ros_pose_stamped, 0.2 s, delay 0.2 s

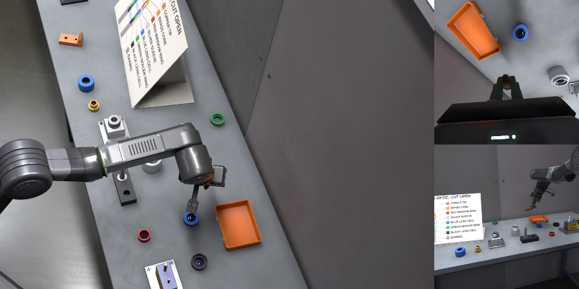R 796 119 141, 28 31 -91, -93 33 -18, 15. Camera 510 -647 1582, 19 51 -84, 98 -18 12
pose: {position: {x: 0.7958, y: 0.1192, z: 0.1410}, orientation: {x: -0.579, y: 0.787, z: 0.040, w: 0.209}}
gripper: {position: 0.0148}

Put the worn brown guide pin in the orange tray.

pose: {position: {x: 0.8403, y: 0.0680, z: 0.1280}, orientation: {x: -0.501, y: 0.810, z: 0.116, w: 0.282}}
gripper: {position: 0.0000}
